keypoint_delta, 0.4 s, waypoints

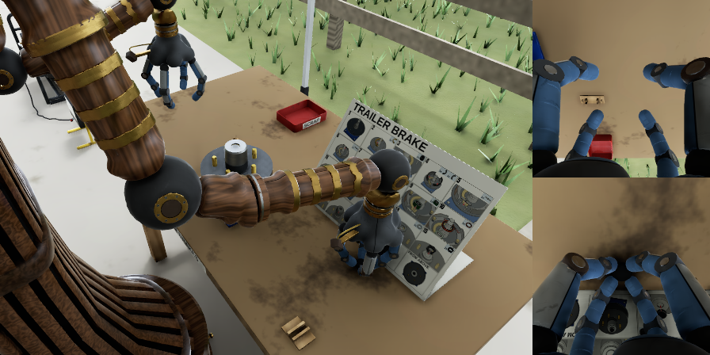R 230 770 573, 0 100 0, 16 0 99, 24, tips 0 -21 179, 23 0 179, -1 23 180, -21 0 179. L -260 598 1048, 0 100 0, -99 0 16, 89, tips 0 54 179, 54 0 179, 0 -55 179, -54 0 179. Base. Camera 797, 0 66 75, 100 0 0

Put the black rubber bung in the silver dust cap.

R483441498502501514498501487t500508497i490500495m500488494r509500496 L500500500495500501504500499t500500500i500500500m500499500r499500500 B500500500
